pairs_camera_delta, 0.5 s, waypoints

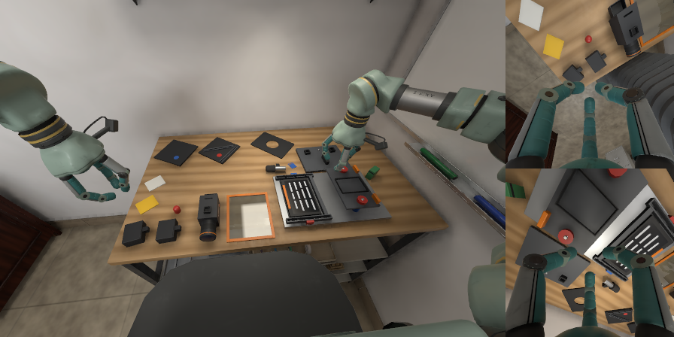R 285 -26 623, 0 70 72, -97 19 -18, 46, tips 0 -31 147, 27 15 147, -27 16 147. L -321 46 431, 18 67 72, 98 -19 -6, 20, tips 0 18 147, 16 -9 147, -15 -9 147. Base. Head -6 46. Camera 1340, 0 -69 -72

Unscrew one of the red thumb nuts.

R: position x=+50 y=-8 z=+16 rotation rx=+0.0 ry=+6.4 rz=+6.2 thumb thumb_x=+0 thumb_y=+0 thumb_z=+0 index index_x=+0 index_y=+0 index_z=+0 middle middle_x=+0 middle_y=+0 middle_z=+0 | L: position x=+0 y=+0 z=+0 grip=-1 thumb thumb_x=+0 thumb_y=+0 thumb_z=+0 index index_x=+0 index_y=+0 index_z=+0 middle middle_x=+0 middle_y=+1 middle_z=+0 | base forward=+0 left=+0 turn_left=+0.0 | head pan=+0.0 tilt=-0.1
